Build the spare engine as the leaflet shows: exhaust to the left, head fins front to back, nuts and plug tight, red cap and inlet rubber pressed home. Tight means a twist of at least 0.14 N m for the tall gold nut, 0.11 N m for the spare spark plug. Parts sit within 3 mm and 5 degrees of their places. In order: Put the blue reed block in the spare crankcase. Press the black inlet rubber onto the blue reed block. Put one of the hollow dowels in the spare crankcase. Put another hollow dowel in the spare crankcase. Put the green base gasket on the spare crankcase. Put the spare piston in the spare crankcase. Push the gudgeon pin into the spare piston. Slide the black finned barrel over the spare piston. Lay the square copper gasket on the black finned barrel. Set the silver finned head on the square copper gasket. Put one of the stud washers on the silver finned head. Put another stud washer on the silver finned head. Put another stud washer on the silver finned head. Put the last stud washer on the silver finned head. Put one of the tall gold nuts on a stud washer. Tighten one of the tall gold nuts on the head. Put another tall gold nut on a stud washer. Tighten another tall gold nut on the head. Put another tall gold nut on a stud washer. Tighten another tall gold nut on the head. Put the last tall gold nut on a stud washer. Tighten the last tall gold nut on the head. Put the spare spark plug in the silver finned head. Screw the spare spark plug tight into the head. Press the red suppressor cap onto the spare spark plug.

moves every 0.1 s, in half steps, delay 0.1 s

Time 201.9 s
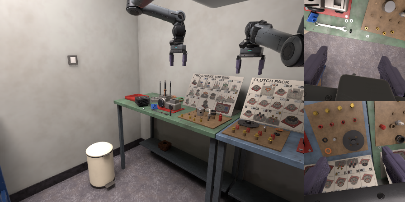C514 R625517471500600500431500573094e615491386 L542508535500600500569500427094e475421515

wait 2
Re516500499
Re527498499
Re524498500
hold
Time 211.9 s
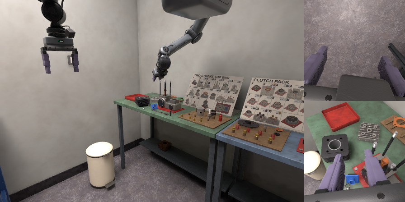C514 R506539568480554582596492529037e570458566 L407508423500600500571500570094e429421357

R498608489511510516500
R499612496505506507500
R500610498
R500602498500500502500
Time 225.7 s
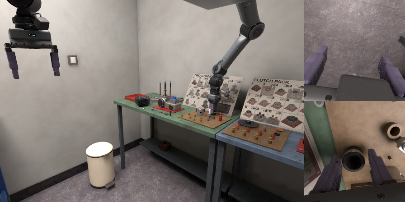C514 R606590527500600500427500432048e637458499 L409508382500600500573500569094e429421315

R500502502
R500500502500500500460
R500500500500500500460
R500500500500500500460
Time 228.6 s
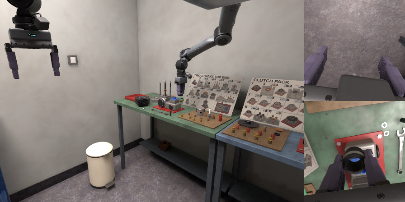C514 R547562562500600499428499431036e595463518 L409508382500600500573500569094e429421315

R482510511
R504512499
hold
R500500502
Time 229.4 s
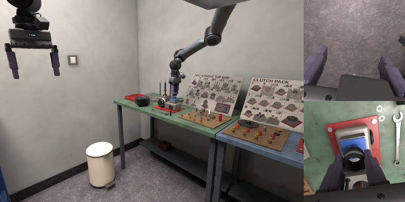C514 R542563565500600500428500431036e590463518 L409508382500600500573500569094e429421315

R500514500
R500508500
R500506500
R500506500
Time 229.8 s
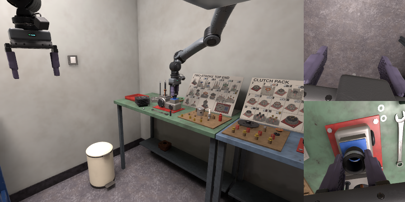C514 R542566565501600501427501432036e589464517 L409508382500600500573500569094e429421315

R498504500
hold
hold
hold
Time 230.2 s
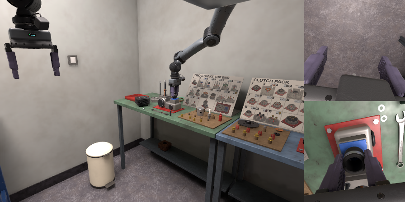C514 R542567565501600501427501432036e589464517 L409508382500600500573500569094e429421315

R500508500
R500518500
R500518500
R502514500
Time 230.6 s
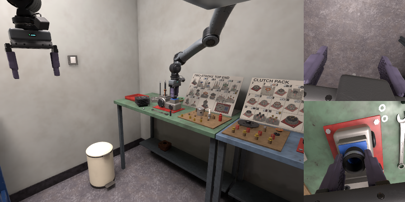C514 R542569565500600501427501432036e587465517 L409508382500600500573500569094e429421315

hold
hold
hold
R502504500
R502502500502500500514
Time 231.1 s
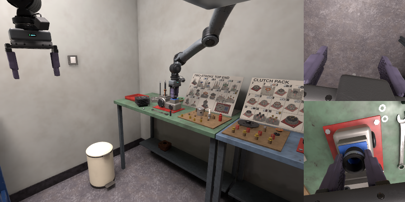C514 R542569565500600500427500432036e587465517 L409508382500600500573500569094e429421315

R500500500500500500509
hold
R500500500
hold
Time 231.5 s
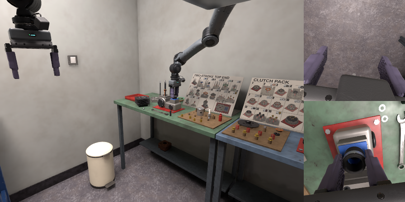C514 R542569565500600500427500432045e587465517 L409508382500600500573500569094e429421315

hold
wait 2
R500472500
R507450497500500500476e541484509
R548462480500502500500e581486502
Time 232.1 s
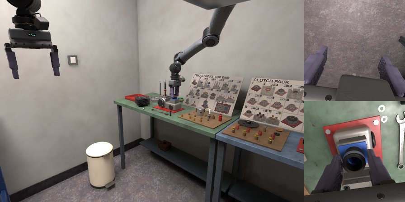C514 R542565565500600501427500432045e591463518 L409508382500600500573500569094e429421315

R589488455500504500500
R609518444
R605536445498504500500
R601548447498504502500
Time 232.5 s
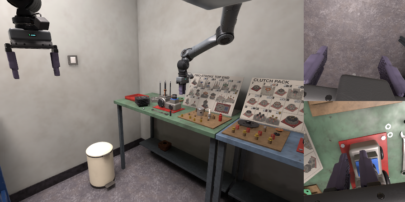C514 R561565555501600501426501433021e615461513 L409508382500600500573500569094e429421315

R600554449500504502500
R593560453500504500500
R578560461
R547540476500502500500
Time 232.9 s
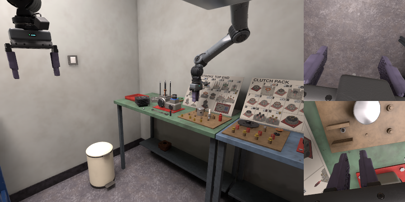C514 R582577544500600500424500435021e627461506 L409508382500600500573500569094e429421315

R520514491
R504502501
hold
hold
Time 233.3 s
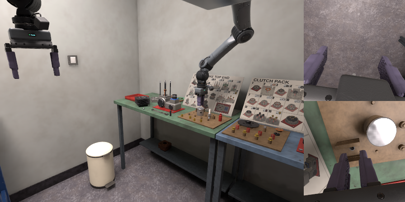C514 R587581542500600500423500436021e628461505 L409508382500600500573500569094e429421315

hold
R499520506
R498540510
R497538506
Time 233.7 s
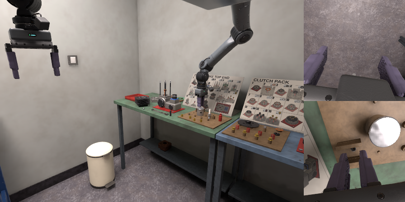C514 R587585543500600500423500436021e625464505 L409508382500600500573500569094e429421315

R500526502
R502520500
R500520498
R498520500
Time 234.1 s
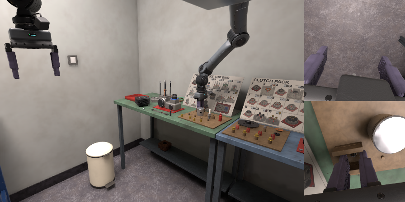C514 R587591543500600500423500436021e621467504 L409508382500600500573500569094e429421315

R500518502
R500510500
hold
hold
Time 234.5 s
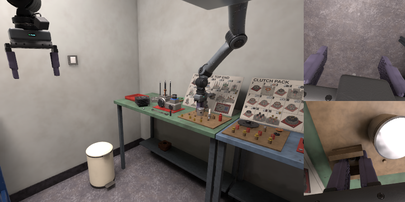C514 R587593543500600500423500436021e619469504 L409508382500600500573500569094e429421315

R500500500500500500487
hold
hold
hold
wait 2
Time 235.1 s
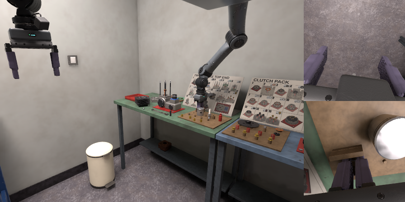C514 R587593543500600500423500436010e619469504 L409508382500600500573500569094e429421315

hold
R500500500500500500496
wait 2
R500484500
R500468502
R502462502
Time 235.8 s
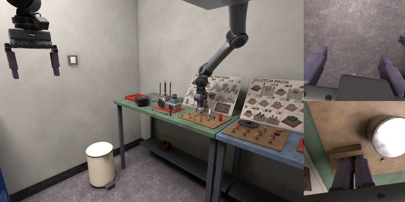C514 R587589544500600500423500436010e622467504 L409508382500600500573500569094e429421315

R493464505
R459472523498496500500
R423486547500492500500
R409514553500492500500
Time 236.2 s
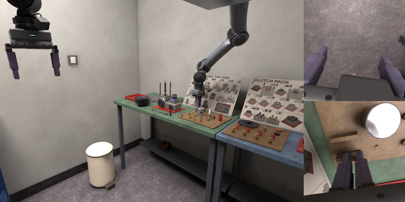C514 R578584549500600500425500434010e618466507 L409508382500600500573500569094e429421315

R418540549500494500500
R444546531500496500500
R475540514
R500530502
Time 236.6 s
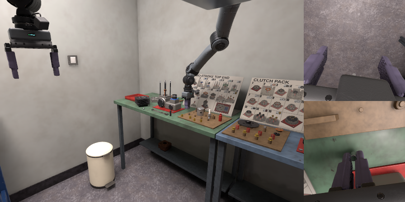C514 R565592556500600499427499431010e594472510 L409508382500600500573500569094e429421315

R504518501
hold
hold
R500500500
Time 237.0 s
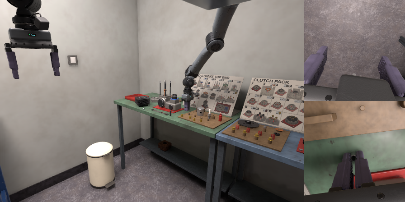C514 R566595556500600500427500431010e591473509 L409508382500600500573500569094e429421315

hold
R500500500500500500515
R500500500500500500509
hold
hold
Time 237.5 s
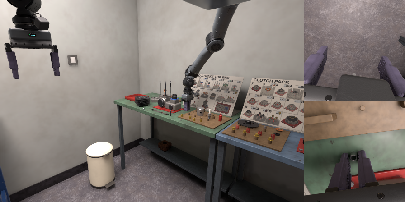C514 R566595556500600500427500431023e591473509 L409508382500600500573500569094e429421315

hold
R500486500
R500464500
R502460498507482493500
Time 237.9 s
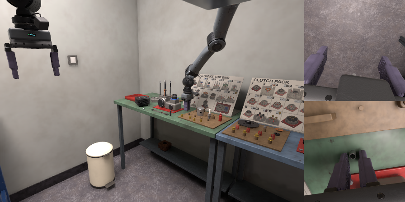C514 R566591556500600500427500431019e597471510 L409508382500600500573500569094e429421315

R499476492519454485500e554482503
R495490483522438477505
R495492483523434472500
R494490487522436467500
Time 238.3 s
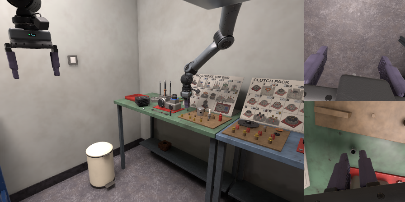C514 R565587554512598518464522409023e605468511 L409508382500600500573500569094e429421315

R498490487518438465500
R496490487515438462497
R496490487514440458500
R495490485512442453500
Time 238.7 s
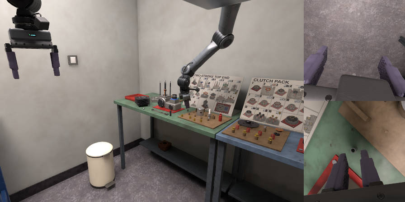C514 R565585551526588540518536408022e602468512 L409508382500600500573500569094e429421315

R495488485511446451500
R495488485507448448500
R495488485506450444500
R496488487504454442500
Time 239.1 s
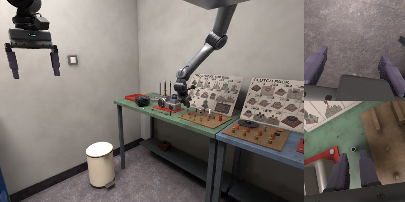C514 R564582547538572558566524428021e591471511 L409508382500600500573500569094e429421315

R496488489502458440500
R495490491502470454500
R495494491501488480500
hold
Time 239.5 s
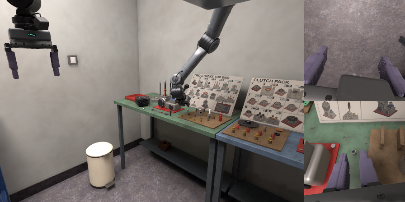C514 R562580545544557569584500446021e582475507 L409508382500600500573500569094e429421315

hold
hold
R502504502
R511518520
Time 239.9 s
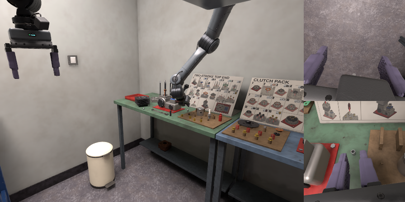C514 R563580545545557569584500445021e581475507 L409508382500600500573500569094e429421315

R518536538
R520542546
R519542542
R512536526
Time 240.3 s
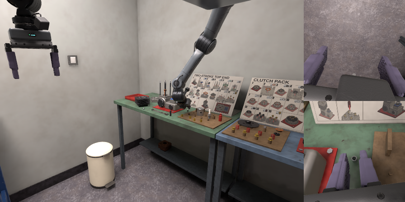C514 R567589555545557569583500445021e575477503 L409508382500600500573500569094e429421315

R503528507
R498516498
hold
hold
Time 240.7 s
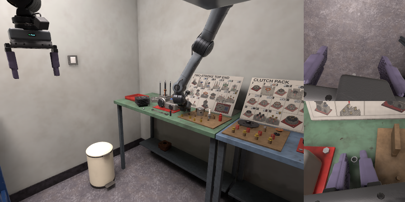C514 R567593555545557569584500445021e571480499 L409508382500600500573500569094e429421315

R500500500500500500486
R500500500
hold
hold
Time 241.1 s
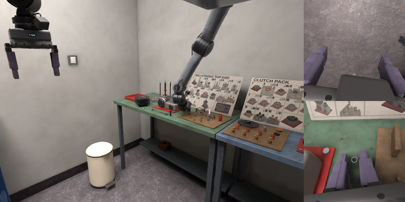C514 R568593555545557569584500445011e571480499 L409508382500600500573500569094e429421315

hold
hold
R500500500500500500496
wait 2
R500480500
R498458502498498500500e529466552
R486432520496484501500e541442576
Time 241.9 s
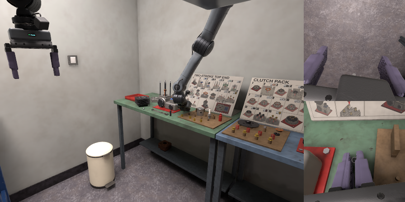C514 R567590555544558569584500445010e575476504 L409508382500600500573500569094e429421315

R470412529494472501500
R466402535493464503500
R461402538493460503500
R457402539494454501500
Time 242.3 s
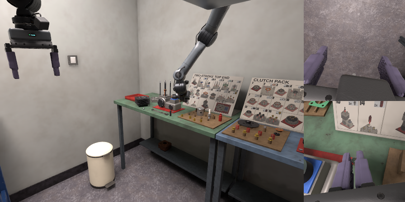C514 R561570562527562574594500466010e586456523 L409508382500600500573500569094e429421315

R452404540494450501500
R454408543496448501500e524380547
R452410544500446502500e539392531
R452416542504446503500e552422515
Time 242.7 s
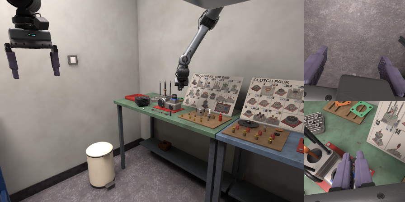C514 R550549571497564576600500503010e592430534 L409508382500600500573500569094e429421315

R448422542506446503500e567450502
R446440541509444506500e560478494
R443458545513442506500e536500494
R460480532511458504500e517512495
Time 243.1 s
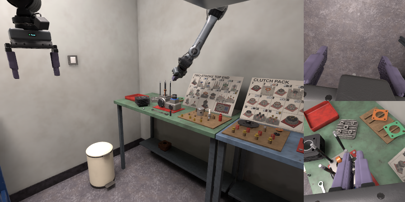C514 R539535580465561571590501543010e604424533 L409509382500600500573500569094e429421315

R483502513e507518495
R498512502e503516496
hold
hold
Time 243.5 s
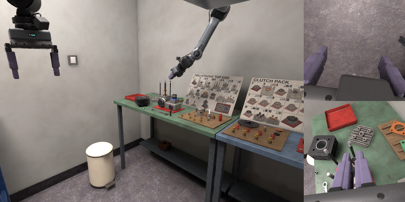C514 R535534582455557568584500555010e605426533 L409508382500600500573500569094e429421315

hold
R500508502
R500514502e501514496
R500512500e503516496
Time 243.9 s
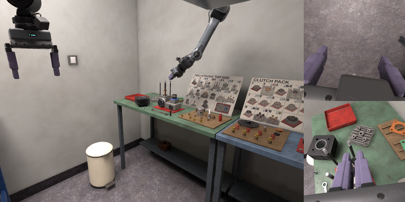C514 R535536583455557569584500555010e604428532 L409508382500600500573500569094e429421315

R502508500e505512497
R500506500e505512497
R500506500e505510497
Re505508497
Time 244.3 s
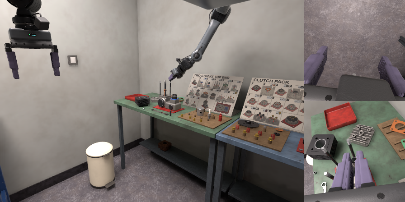C514 R535537583455557569584500555010e606430532 L409508382500600500573500569094e429421315

hold
hold
R500502500
R500506500
R500524500e495524495
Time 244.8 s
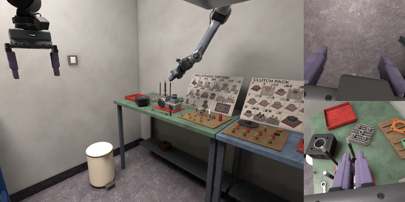C514 R535538583455557569584500555010e605431531 L409508382500600500573500569094e429421315

R498546500e492546488
R498556500e491556484
R500556500e489556482
R500556500e483550483
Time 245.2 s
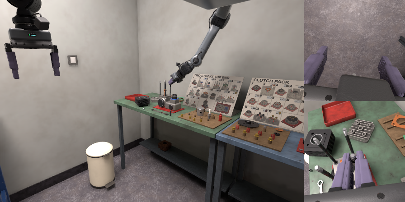C514 R535548583455557569584500555010e604442528 L409508382500600500573500569094e429421315

R500556500e472546485
R500556500
R500554500
R500544500
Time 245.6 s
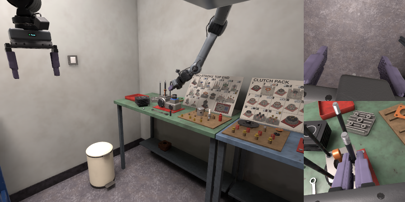C514 R535561583455557569584500555010e597453524 L409508382500600500573500569094e429421315

R500530500
R500516500
hold
hold
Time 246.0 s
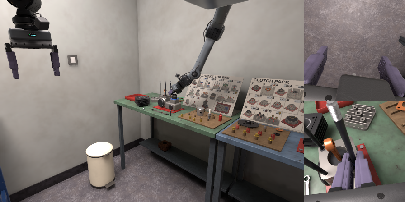C514 R535566583455557569584500555010e595456522 L409508382500600500573500569094e429421315

R500500500500498500515
R500500500500498500509
R500500500500500500500
hold
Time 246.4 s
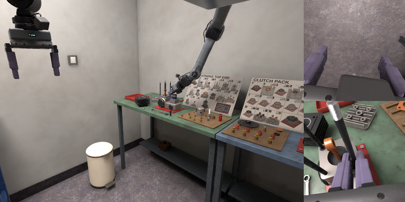C514 R535566583455557568583500555025e595456522 L409508382500600500573500569094e429421315

R501498496
R509486485
R519474475
R523468472e548474506
